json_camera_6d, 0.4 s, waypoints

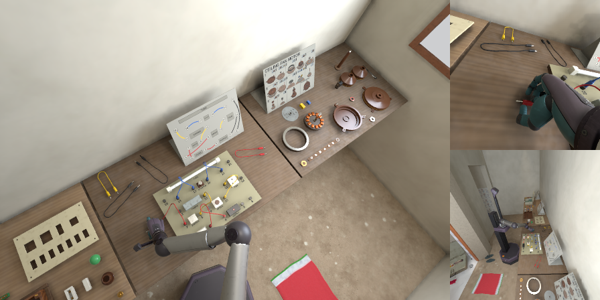R -382 403 1231, -39 45 80, -26 -89 37, 14, tips 17 27 106, 17 67 107, 6 43 74, -10 40 66, -21 39 60. Base. Camera 1323, 9 -40 -91
{"arm": {"position": [-0.382, 0.403, 1.231], "rotation": [-0.881, 0.066, -0.468, -0.262, -0.892, 0.367], "gripper": 0.014, "thumb": [0.017, 0.027, 0.106], "index": [0.017, 0.067, 0.107], "middle": [0.006, 0.043, 0.074], "ring": [-0.010, 0.040, 0.066], "little": [-0.021, 0.039, 0.060]}, "base": [0.000, 0.000, 0.000]}

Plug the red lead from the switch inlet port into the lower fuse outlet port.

{"arm": {"position": [-0.375, 0.397, 1.226], "rotation": [-0.860, 0.194, -0.473, -0.382, -0.859, 0.342], "gripper": 0.014, "thumb": [0.017, 0.026, 0.106], "index": [0.017, 0.067, 0.107], "middle": [0.006, 0.043, 0.074], "ring": [-0.010, 0.040, 0.066], "little": [-0.021, 0.039, 0.059]}, "base": [0.000, 0.000, 0.000]}
